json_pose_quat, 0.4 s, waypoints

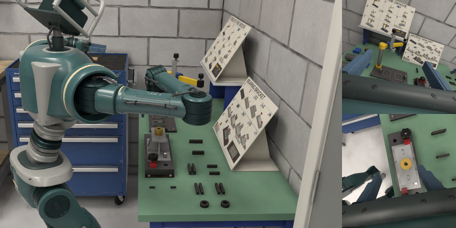R 363 -83 199, 25 41 -88, 86 -51 1, 80. L 386 400 357, 87 -48 -12, -47 -88 8, 110. Base. Camera -418 -1258 750, 55 75 -36, 82 -58 4
{"right": {"position": [0.363, -0.083, 0.199], "rotation": [0.119, -0.842, -0.479, -0.218], "gripper": 0.080}, "left": {"position": [0.386, 0.400, 0.357], "rotation": [0.191, 0.733, -0.157, 0.634], "gripper": 0.110}, "base": [0.000, 0.000, 0.000]}

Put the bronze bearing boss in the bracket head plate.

{"done": true}
